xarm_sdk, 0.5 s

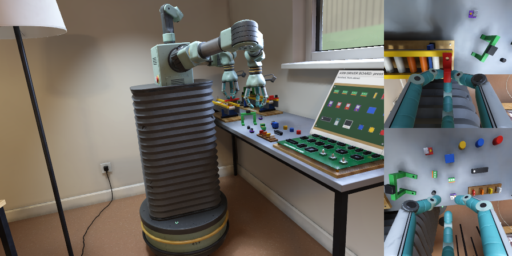R 359 -320 859, 0 0 -100, -59 -81 0, 32, tips 0 -24 147, 21 12 147, -21 12 146. L 346 -42 874, 2 0 -100, 51 -86 1, 13, tips 0 13 146, 14 -8 146, -12 -8 146. Base. Camera -253 -1479 1093, 23 94 -24, 96 -26 -10
right.set_servo_cartesian([359.2, -320.4, 859.3, -179.8, -0.2, -36.0])
right.set_gripper_position(193)
right.move_thumb(0.0, -24.4, 147.2)
right.move_index(20.7, 12.1, 146.7)
right.move_middle(-20.7, 12.4, 146.3)
left.set_servo_cartesian([345.9, -42.3, 874.3, 179.2, -1.1, 30.7])
left.set_gripper_position(76)
left.move_thumb(0.0, 12.8, 145.7)
left.move_index(13.6, -8.2, 145.9)
left.move_middle(-12.1, -7.7, 145.9)
base.move(0.0, 0.0, 0.0)

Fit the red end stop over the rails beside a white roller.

right.set_servo_cartesian([359.7, -318.3, 859.5, -179.9, -0.2, -36.0])
right.set_gripper_position(194)
right.move_thumb(0.0, -24.5, 147.1)
right.move_index(20.5, 12.1, 146.7)
right.move_middle(-20.5, 12.4, 146.4)
left.set_servo_cartesian([346.1, -40.6, 874.1, 179.2, -1.1, 30.7])
left.set_gripper_position(3)
left.move_thumb(0.0, 3.0, 140.7)
left.move_index(1.7, -0.3, 139.1)
left.move_middle(-2.1, -1.8, 140.9)
base.move(-0.1, -0.1, 0.0)
